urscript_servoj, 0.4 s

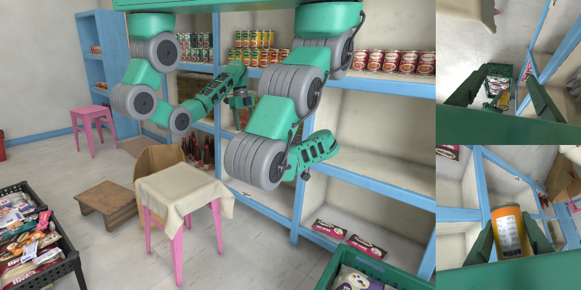R joints 20 -66 9 140 61 -62 -48, 263 -187 567, 68 35 -64, -46 89 0, 52. L joints -20 -35 80 72 89 -161 -20, 343 41 668, -13 -23 -96, 87 -49 0, 78. Torso joints 11. Base. Camera -695 -248 1028, 85 35 -38, 37 -93 -1
servoj([0.3445, -1.1450, 0.1496, 2.4406, 1.0728, -1.0894, -0.8391]) # right
rq_move(128) # right
servoj([-0.3554, -0.6181, 1.3903, 1.2492, 1.5510, -2.8165, -0.3407]) # left
rq_move(64) # left
set_torso([0.011])
set_base([0.000, 0.000, 0.0000])

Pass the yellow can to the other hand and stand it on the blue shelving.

servoj([0.8959, -1.0989, 0.1190, 2.4522, 1.1845, -1.2809, -0.9193]) # right
rq_move(157) # right
servoj([-0.3275, -0.6651, 1.5393, 1.1344, 1.5270, -2.7953, -0.3929]) # left
